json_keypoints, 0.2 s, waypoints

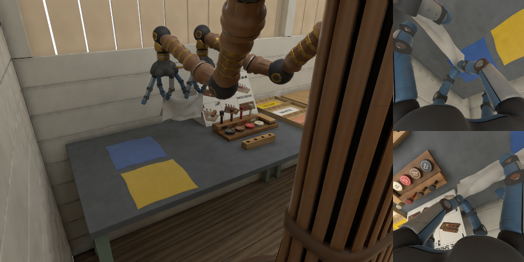R 740 -49 260, 0 0 -100, 96 27 0, 0, tips 0 3 177, 115 0 177, 0 21 176, -116 0 177. L 749 156 261, 0 -1 -100, -99 -16 0, 0, tips 0 9 177, 115 0 177, 0 -10 177, -124 0 174. Base. Camera -375 646 640, 78 -46 -42, -51 -86 -1
{"right": {"points": [739.2, -48.0, 379.8, 730.1, -51.3, 259.8, 749.4, -45.9, 259.9], "thumb": [0.0, 2.9, 177.1], "index": [115.3, -0.3, 177.2], "middle": [0.4, 21.0, 175.7], "ring": [-115.6, 0.1, 177.1]}, "left": {"points": [748.4, 157.0, 381.4, 738.8, 154.4, 261.3, 758.6, 157.6, 261.4], "thumb": [0.0, 9.3, 177.2], "index": [115.4, -0.1, 176.9], "middle": [-0.2, -10.2, 176.6], "ring": [-124.0, 0.1, 174.2]}, "base": [0.0, 0.0, 0.000]}

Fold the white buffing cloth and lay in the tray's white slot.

{"right": {"points": [739.4, -50.3, 396.9, 729.0, -52.8, 276.9, 749.4, -47.1, 276.9], "thumb": [0.0, 7.7, 174.3], "index": [115.6, -0.2, 177.1], "middle": [0.3, 14.6, 172.6], "ring": [-116.3, 0.1, 176.4]}, "left": {"points": [748.2, 155.4, 398.5, 738.7, 154.3, 278.5, 758.4, 157.5, 278.6], "thumb": [0.0, 3.2, 173.7], "index": [115.9, -0.1, 177.2], "middle": [-0.3, -1.3, 171.1], "ring": [-129.6, 0.0, 170.7]}, "base": [0.0, 0.4, 0.000]}
